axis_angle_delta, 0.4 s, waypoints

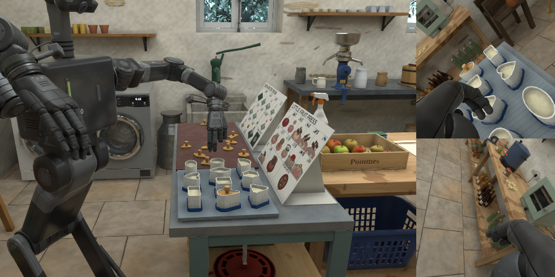R 370 -360 362, 0 0 -100, 100 0 0, 96, tips 15 -12 123, 21 106 124, 4 106 125, -13 107 122, -28 104 102. L 353 332 135, 2 0 -100, -45 89 -1, 32, tips 15 -23 124, 24 -70 125, 7 -70 125, -10 -40 66, -22 -39 60. Base. Camera 902 -796 587, -43 85 -32, 89 45 0

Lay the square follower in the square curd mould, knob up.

right position: 0.0 0.0 0.0; rotation: -0.91 -0.40 -0.06 0.1
left position: -6.0 8.1 -1.7; rotation: 0.06 0.06 -1.00 5.3; gripper: 3.2; thumb: 0.0 0.0 0.0; index: 0.0 0.1 0.0; middle: 0.0 0.1 0.0; ring: 0.0 0.0 0.0; little: 0.0 0.0 0.0
base: 0.0 0.0 0.0
